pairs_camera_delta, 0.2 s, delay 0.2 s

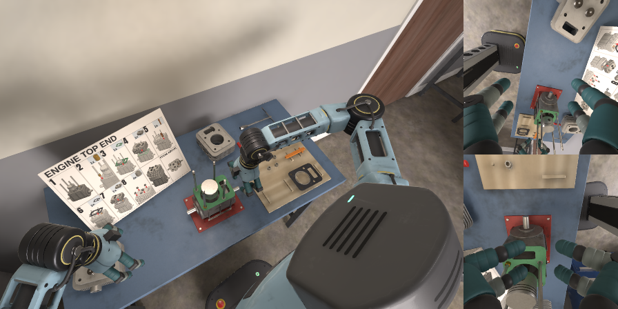R 37 98 832, -11 57 81, 48 74 -46, 33, tips 19 -25 109, 19 24 109, -19 25 109, -19 -25 109. L -265 239 591, 9 41 91, -68 -63 36, 82, tips 19 49 131, 19 -49 131, -19 -49 131, -19 49 131. Base. Camera 923, 6 -54 -84

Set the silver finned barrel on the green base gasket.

R: position x=+0 y=+0 z=+0 rotation rx=+0.0 ry=+0.1 rz=+0.0 grip=+30 thumb thumb_x=+0 thumb_y=-21 thumb_z=+19 index index_x=+0 index_y=+23 index_z=+19 middle middle_x=+0 middle_y=+22 middle_z=+19 ring ring_x=+0 ring_y=-23 ring_z=+19 | L: position x=+0 y=+0 z=+0 grip=+1 thumb thumb_x=+0 thumb_y=+0 thumb_z=+0 index index_x=+0 index_y=+0 index_z=+0 middle middle_x=+0 middle_y=+0 middle_z=+0 ring ring_x=+0 ring_y=+0 ring_z=+0 | base forward=+0 left=+0 turn_left=+0.0
